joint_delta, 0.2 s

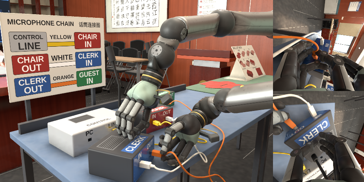R joints 92 3 -104 39 -53 4 105, 814 -39 876, 46 19 -87, 78 37 49, 3, tips 0 -11 144, 23 10 147, 0 10 147, -23 10 147. L joints 66 0 -97 64 -17 -90 -56, 729 3 830, 85 43 -31, 28 14 95, 2, tips 0 0 140, 23 -23 147, 0 -20 146, -23 19 112. Torso joints 660. Base. Camera 977 560 1135, -28 -93 -22, -96 29 0

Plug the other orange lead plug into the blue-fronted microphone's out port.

R491492494484504505495515t500485505i500500500r500500500 L501494501486500508498498t500503501i500500500m500503501r500499500 B500500500
